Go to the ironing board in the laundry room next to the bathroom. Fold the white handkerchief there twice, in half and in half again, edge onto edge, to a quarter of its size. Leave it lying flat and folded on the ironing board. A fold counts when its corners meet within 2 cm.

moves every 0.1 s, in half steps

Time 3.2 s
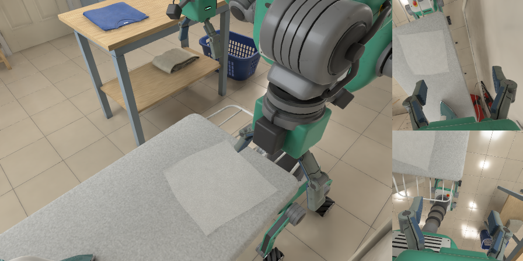C544 R499582410500600500437500578116e490511493 L527584311500600500563500422116e595508358

R501498501500500500491 L501498501500500500491
R502502487500494500500 L500502506500506500500
R503510468500486500472 L497508514500518500472
R504522436500472500500 L494522522500534500500
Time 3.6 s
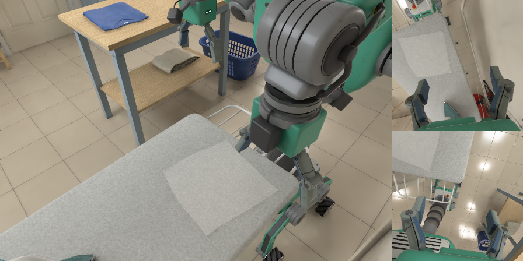C544 R499584406500600500432500573101e489512490 L526585313500600500556500417101e595508358

R503534412500458500460 L489534529500548500460
R503544398500450500479e482546393 L488542534500558500479
R503548398499448501478e484554395 L486546535500562500478
R503550407499448501500 L488548534500562500500
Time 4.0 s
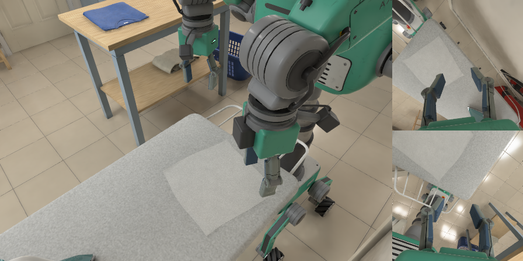C544 R500593386500600501411500546049e487520470 L523595319501600500518500402049e594509356

R503552415497446500473 L489548532501562501473
R501554425497446500500 L491548528501562501500
R501554434497446500490 L492552527500564500490
R501556442499446501500 L492552524499564501500
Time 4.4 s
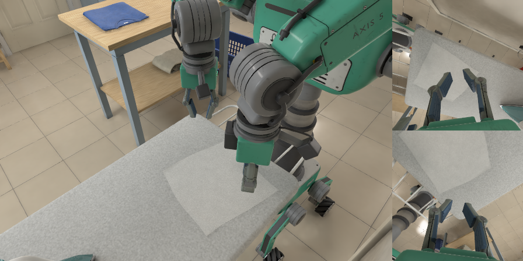C544 R500605370501600501400501510025e486531454 L521606325501600500474500404026e593512351

R500558450499446501500e492562445 L495554521499562501500
R501558460499446501500e489564453 L497556517500562500500
R501560469497446500500 L495558515500562500500
R501558477497448500500 L497556511501560501500
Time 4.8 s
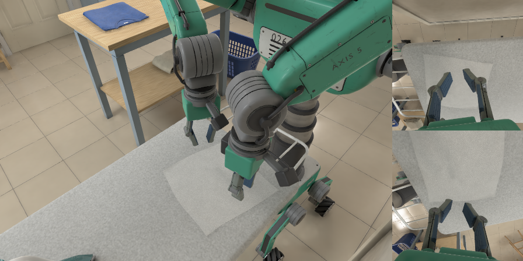C544 R500618362500600501404501472025e484543444 L519618327500600500435500424026e591517344

R500552486499454501500 L497548508501554501500
R500542494499464501500 L500538506500542500500
R500532500499472501500 L501530504499532501500
R500518503500482500500 L501518504499520501500
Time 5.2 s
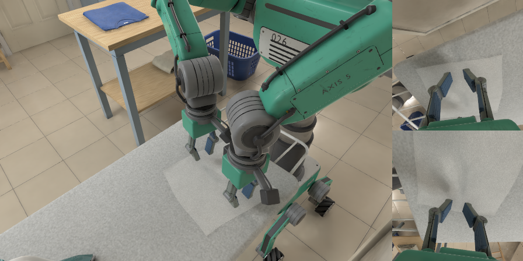C544 R500626360500600500414500449025e483549441 L519626328500600500416500446026e589522339

hold
L500498503500502500500
hold
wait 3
R500494506 L501494504
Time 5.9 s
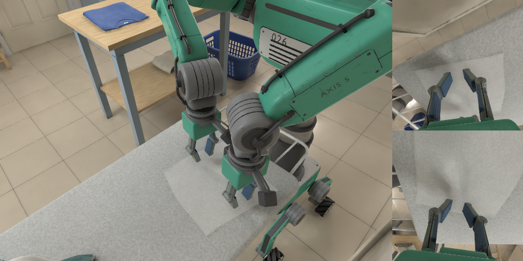C544 R500627360500600501415500448025e483550440 L519627328500600500415500448026e589523338

hold
L501494504
hold
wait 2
R500502503 L500500503
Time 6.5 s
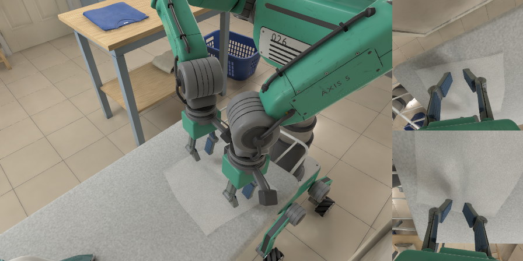C544 R500626360500600501415500448025e483549441 L519626328500600500415500448026e589523338

R499506501497498500500 L500506503
R499510501 L499508501499500499500
R497508503 L497508503
R497508503 L498508504
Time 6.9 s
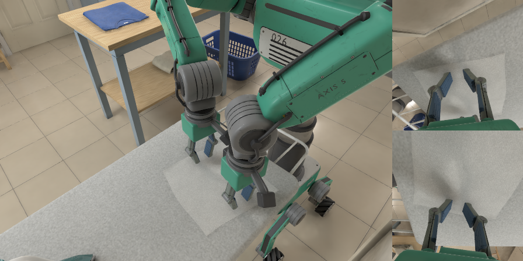C544 R499628360500600500415500447025e483550441 L519628328500600500415500448026e587524338

R497508503 L498508504500498500500
R497508503 L498508504
R500508503 L500508503
R500508503 L500508503
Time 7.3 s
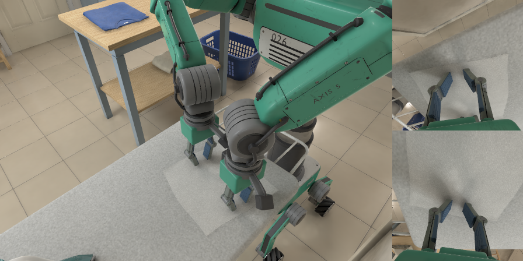C544 R499631360500600499415500447025e482551440 L519631328500600500415500447026e586525338

R501510504e496516496 L500508503
R500498503e500506497 L501496501
hold
hold
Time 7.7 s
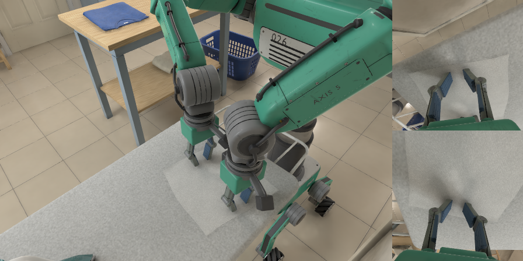C544 R499631360500600499415500447026e483552440 L519631328500600500415500447026e586525338

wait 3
L500498503
L500500503
R500502503
R500504503 L500502503
L500504503
hold
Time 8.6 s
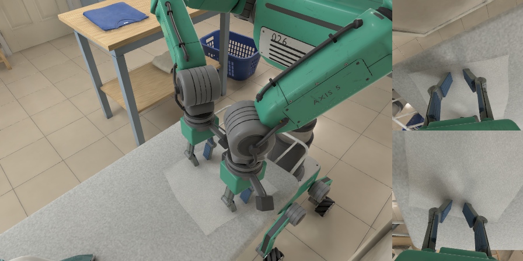C544 R499631360500600499415500447025e482552440 L519631328500600500415500447026e586525338

R500506503500500500493 L500504503500500500494
hold
R501506501500500500490 L501504501500500500490
L501502501500500500490
R501504499500500500492 L503504500500500500490
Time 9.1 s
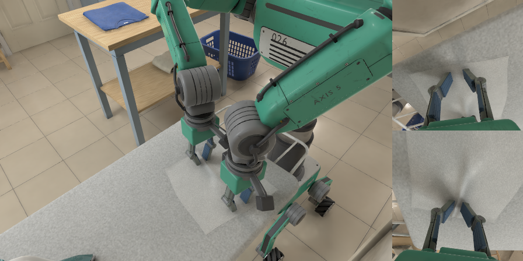C544 R499631360500600499415500447016e483552440 L519631328500600500415500447019e586525338

L501504499500500500491
R501504499500500500495 L503504497500500500492
R501504499 L503502497500500500492
R501504499 L503502497499500499492
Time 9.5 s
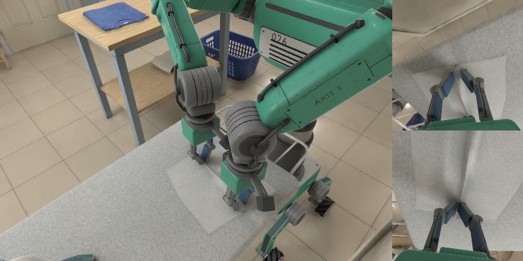C544 R499631360500600500415500447003e483552439 L519631328500600500415500447015e586525338

R500506497 L503504497
L501502499500500500495
hold
L501502499
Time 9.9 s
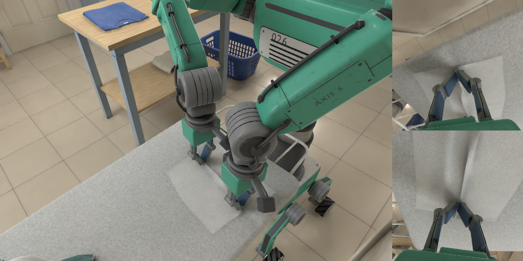C544 R499631359500600500415500447003e483552439 L519631328500600500415500447003e586525337

hold
hold
R500488500 L501488499
R499470499500498500500 L500470500
R487446498 L490446501499498499500
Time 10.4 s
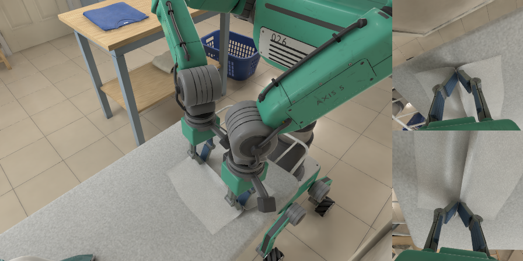C544 R499629359500600500415500447003e484551440 L519629327500600500415500447003e587524338

R472428499500494500500 L476428503499496499500
R441418495499486501500 L454420507497488503500
R413418491497476503500e490502507 L437418509496476507500
R393426485494468505500e489514500 L426426512493466510500
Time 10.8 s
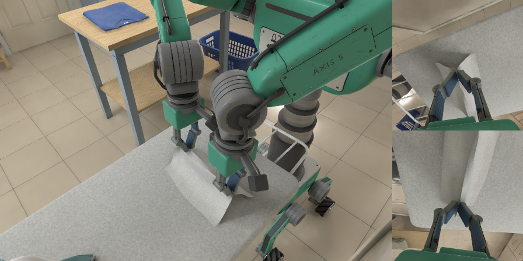C544 R488614357499600499421499439003e483547442 L511614328498600498420498439003e586521343

R390442482493462507500 L427440516490462510500
R406458481493462510500 L440458518487462512500
R431472485493468510500 L460472516487466512500
R465484492494480505500 L481484512490480510500
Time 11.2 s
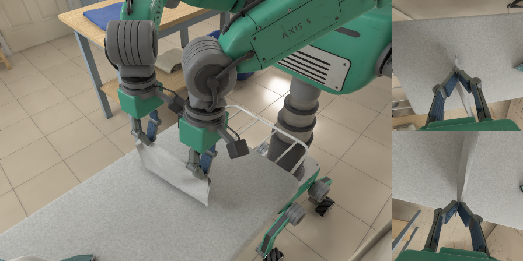C544 R470605354496600494437493423003e482550442 L499606330493599491437488423003e580520354

R489494497497492503500
R501498499499498501500 L501498501
hold
hold
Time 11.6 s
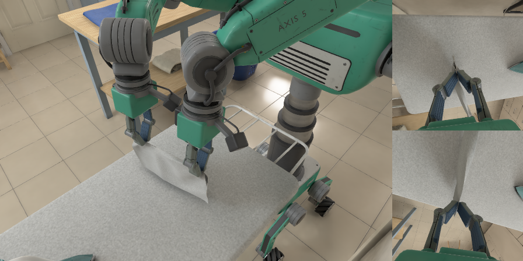C544 R467605353495600492442491419003e482550441 L497605331491599487442484420003e580519356

hold
hold
hold
hold
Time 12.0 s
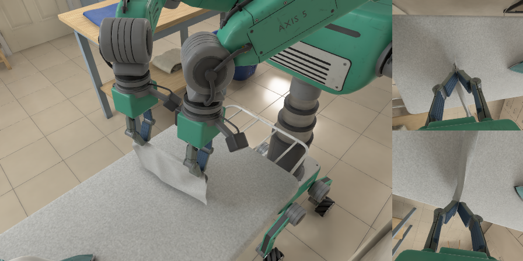C544 R467605353495600492442491419003e482550441 L497605331491599487442484420003e580519355

hold
hold
hold
hold
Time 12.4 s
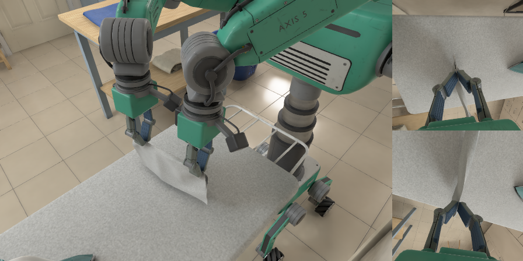C544 R467605353495600492442491419003e482550441 L497605331491599487442484420003e580519355

hold
hold
hold
hold
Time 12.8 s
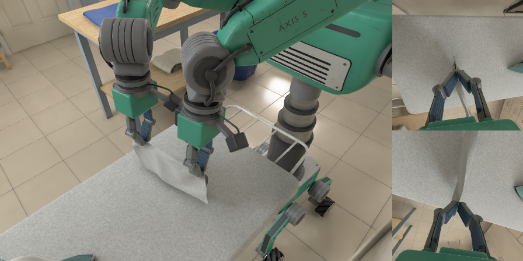C544 R467605353495600492442491419003e482550441 L497605331491599487442484420003e580519355

hold
hold
hold
hold
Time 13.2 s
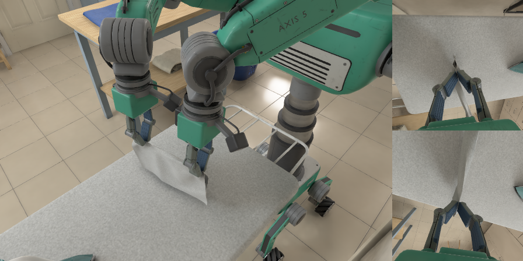C544 R467605353495600492442491419003e482550441 L497605331491599487442484420003e580519355

hold
hold
hold
hold
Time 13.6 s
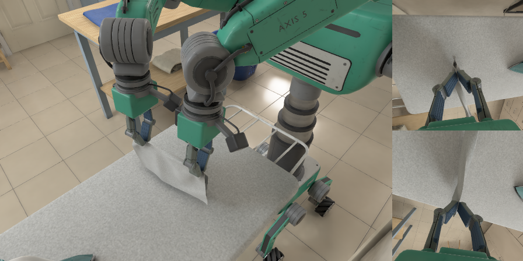C544 R467605353495600492442491419003e482550441 L497605331491599487442484420003e580519355

hold
hold
hold
hold
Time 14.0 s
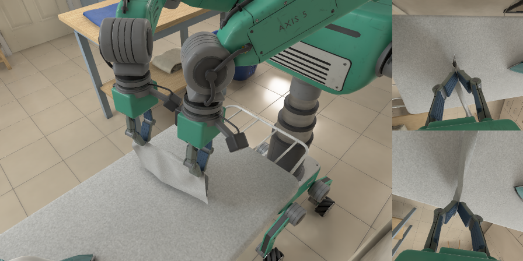C544 R467605353495600492442491419003e482550441 L497605331491599487442484420003e580519355

hold
hold
hold
hold
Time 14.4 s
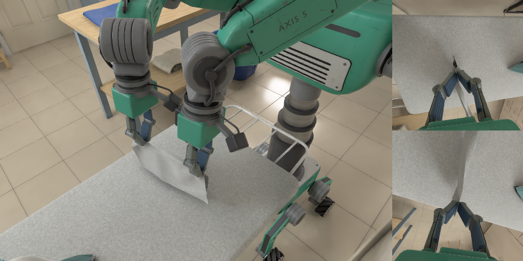C544 R467605353495600492442491419003e482550441 L497605331491599487442484420003e580519355

hold
hold
hold
hold
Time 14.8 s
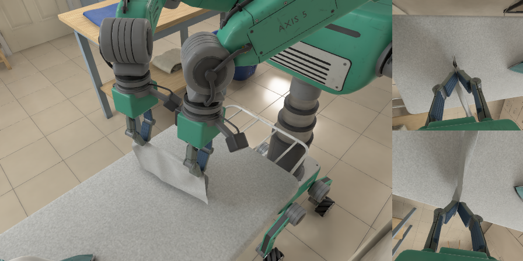C544 R467605353495600492442491419003e482550441 L497605331491599487442484420003e580519355

hold
hold
hold
hold
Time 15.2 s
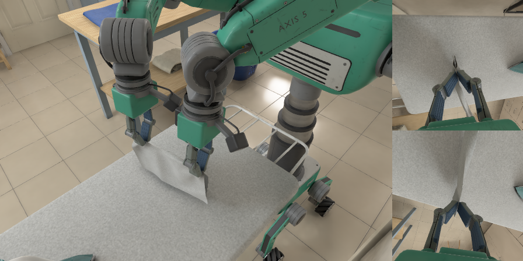C544 R467605353495600492442491419003e482550441 L497605331491599487442484420003e580519355

hold
hold
hold
hold
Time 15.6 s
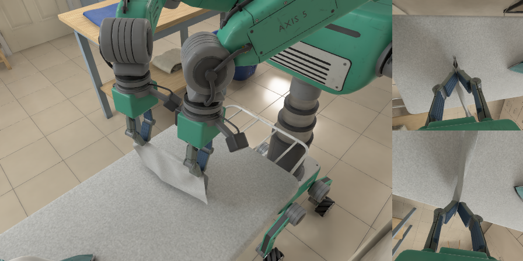C544 R467605353495600492442491419003e482550441 L497605331491599487442484420003e580519355

hold
hold
hold
hold
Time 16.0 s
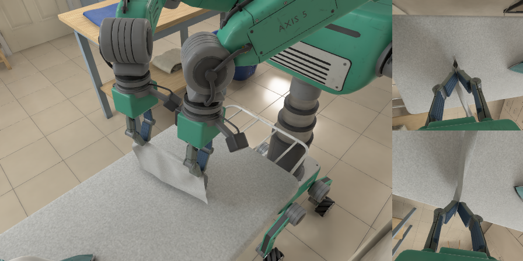C544 R467605353495600492442491419003e482550441 L497605331491599487442484420003e580519355

hold
hold
hold
hold
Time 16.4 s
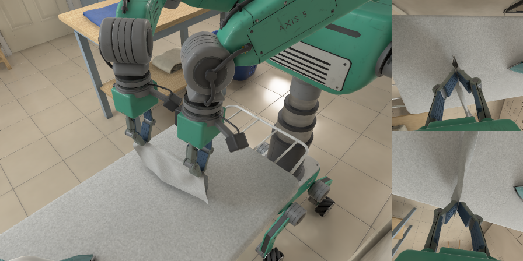C544 R467605353495600492442491419003e482550441 L497605331491599487442484420003e580519355

hold
hold
hold
hold
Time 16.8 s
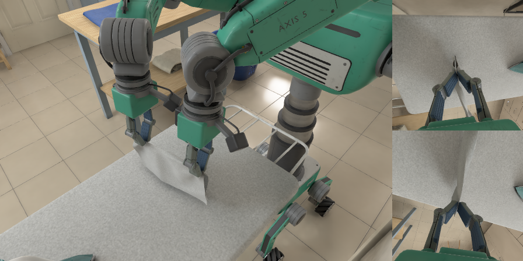C544 R467605353495600492442491419003e482550441 L497605331491599487442484420003e580519355

hold
hold
Le498510486
Le503516465
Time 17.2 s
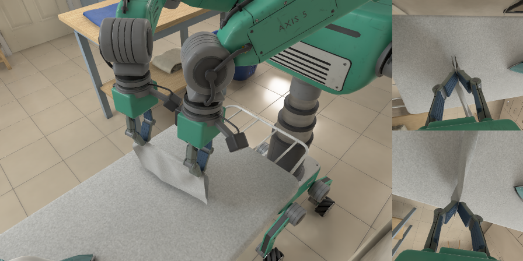C544 R467605353495600492442491419003e482550441 L497605331491599487442484420003e580519355

Le508524444
Le509530437
Le509534437
Le508538438
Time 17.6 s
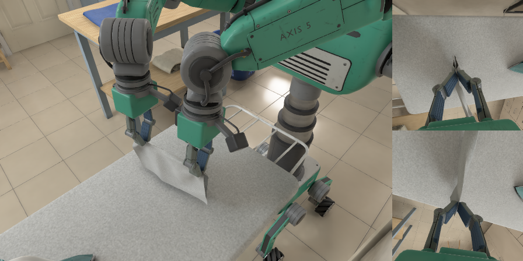C544 R467605353495600492442491419003e482550442 L497605331491599487442484420003e583523344

R501498504 L503498503e506540442
R504510507496500504500 L504510504493498507500e507520469
R508522512490500510500 L508522509483500514500e508494500
R516532523484500512500 L515532522474500519500e508470529
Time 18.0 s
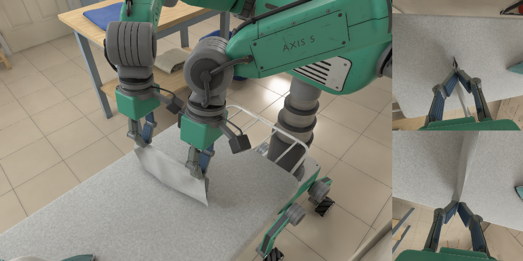C544 R468607353492599489442486420003e480549444 L498607331487597482443478421003e586526337

R523538533481500512500 L523536536472500520500
R530546543481500512500e467486555 L530544546471500522500
R535552552483500511500e471488551 L535552552471500522500
R538552558483500511500e479486547 L540552558472500520500e469468616
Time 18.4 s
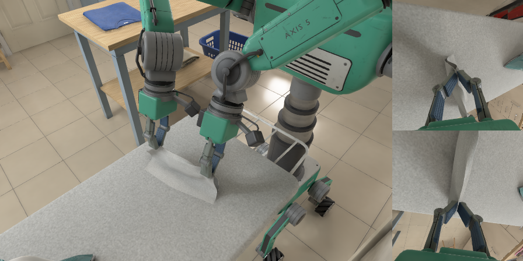C544 R473617361483596477444471422003e474545456 L503617339473589463448454428003e585516353

R539546559485500511500e489482541 L543548561474500519500e465484612
R541538555487500509500e493482531 L542540557478500515500e469498575
R538530549490500507500e496484525 L538532549481498512500e473510533
R531520539493500504500 L531520539487498509500e482514498
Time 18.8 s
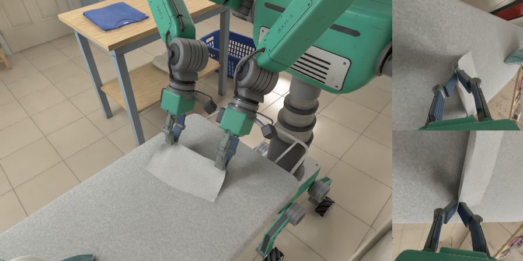C544 R481625372476591467447459426003e473540463 L512626351464578449454437437003e580514370

R526514533496500504500 L524514532491500508500e486516485
R519504523 L518506522e491510487
R515502516 L514502515499500501500e493506496
R507500507499498499500 L504494504495508494500e499500501
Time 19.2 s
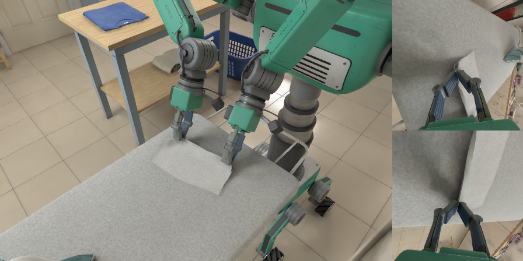C544 R485628377475590465447457427003e473538466 L515628356461575446456433440003e578515368

R503500503499498496500 L495486494489520485500
R501498501497498494500 L486478485484532477500
R503496500495496494500 L482474484480538472500
R503496500493494493500 L476472484476544468500
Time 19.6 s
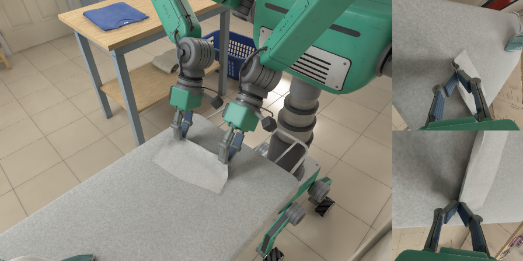C544 R485628378478590463447457427003e471539468 L513625354461575446436436457003e580514370

R501498501493494490514 L472470488473550465500
R500498503493494490500 L466470490473554462500e500502494
R501496501492494491515 L465472495472554461500e496506490
R501496501492494491500 L462476500472554461500
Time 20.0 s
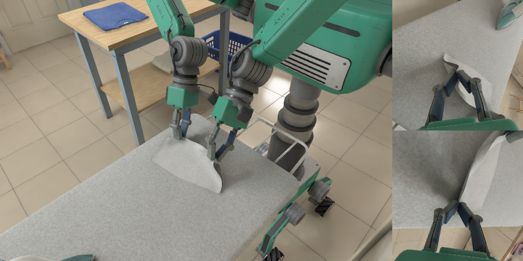C544 R485628378486589457448457427003e468542473 L506620352461575446413451496003e580514370

R500494503495496491517 L460478504472556461500
R497488508496496493500 L460480510472556461500
R492480515496498496503 L460484513470556459500
R479466528 L461490520470558459500e473522495
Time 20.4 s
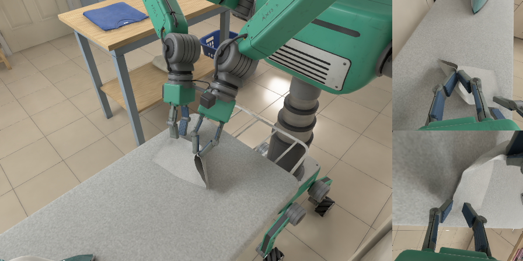C544 R484626380492588454447457427023e465543478 L497616353461575446410481538003e578516370

R463450540500498500509 L461492526469558458500e472524493
R449430548 L462496530469560458500e470528498
R440416553500500500507 L462502536468562456500e469530505
R435410553 L466508540466564455500e465538489
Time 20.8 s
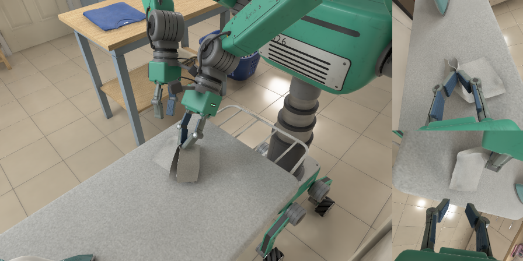C544 R474614389492588453448457427039e464541494 L488616359461575446433518572003e572521370

R433410546500500500508 L469512543465566454500e464542485
R438418536503500500500 L477518540468566454500e465542486
R445424529503500500508 L485522539469564455500e466542488
R457436521 L493522539469560458500e471538492
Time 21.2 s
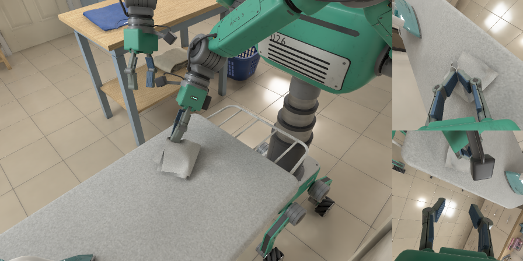C544 R460597397493588454447457427056e464541507 L483620368461575446482551584003e566528367

R466450513500500500506 L499524537470556459500e472542488
R478464509 L503522533474550464500e478534494
R487474507 L508522526477544470500e483526499
L511516520482536475500e486522497
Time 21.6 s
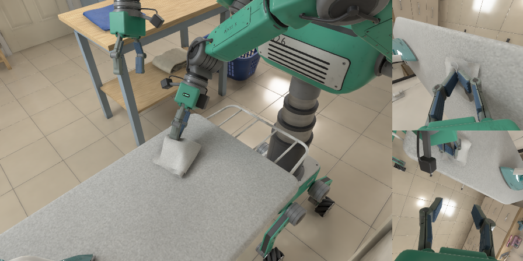C544 R454590400493588454447457426062e465541510 L482625375461574446526565571003e561534367

L511512515486526483500e486524485
L507506507492518488500e489520485
L507504504495510491500e493514496
hold
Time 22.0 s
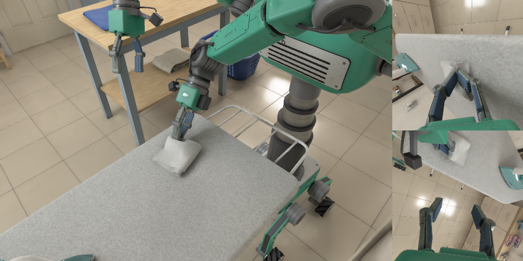C544 R454589400493588454447457427062e465540509 L484627377461575446543567561003e560537364

L504498502499502499500
R503494500
hold
L503496500
hold
R504498499
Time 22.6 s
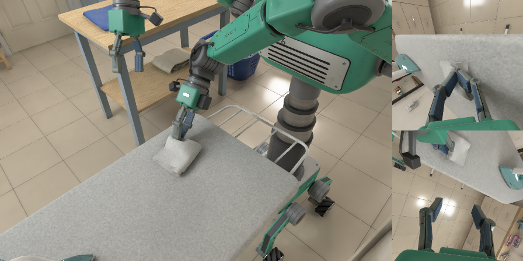C544 R454589400493588454447457427062e465541510 L484627377461575446544567560003e560537365

R506498497 L504496499
hold
R504496499
hold
hold
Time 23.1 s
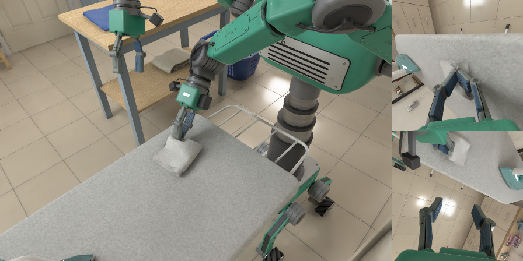C544 R455589400493588454447457427062e465540509 L484627377461575446544567560003e560537365

L504498504
L504498510
L504498510
hold
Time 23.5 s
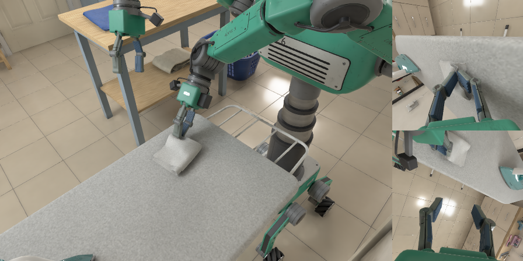C544 R455589400493588454447457427062e465540509 L484628379461575446544567560003e560537366

hold
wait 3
L503496500499500501513
L503496500499500501515
L505490506
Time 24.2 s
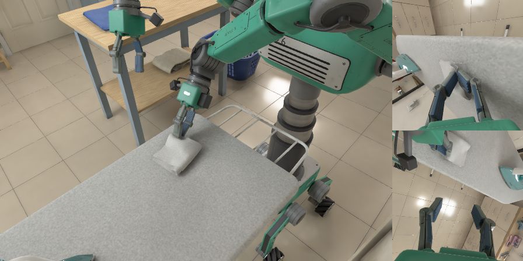C544 R455589400493588454447457427062e465540509 L484627379461574445543567560003e560537366

L510482510500500500518
L514470515
L514462515
L508462509
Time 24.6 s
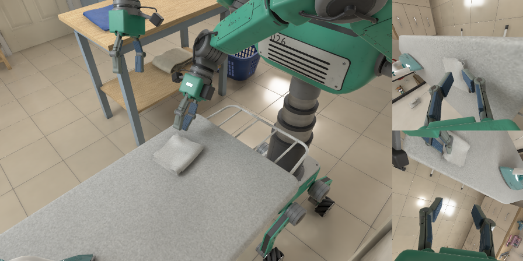C544 R455589400493588454447457427062e465540509 L486622382461574446543567560021e562533367

L503470500503500500479e505496490
L493490493513496496500e498514472
L485506490524490491500e491532459
L486516488534484490500
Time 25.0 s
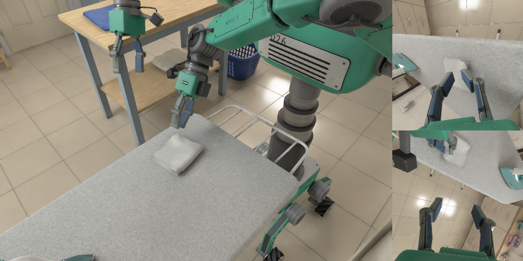C544 R455589400493588454447457427062e465540509 L484621381466581453543558569008e562534362

L491516487536478491500
L495520489533476494500
L497526491528478495500
L500528494520484498500
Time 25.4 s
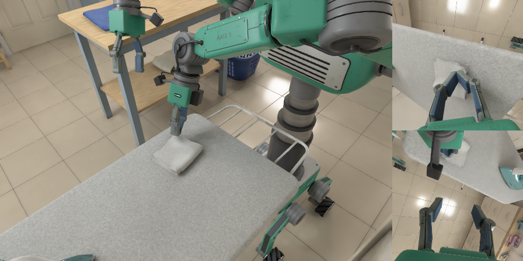C544 R455589400493588454447457427062e465540509 L482626378477592467533539586000e561541354

L501526499510490499500
L503520500504494502500
L503514500
L503508500
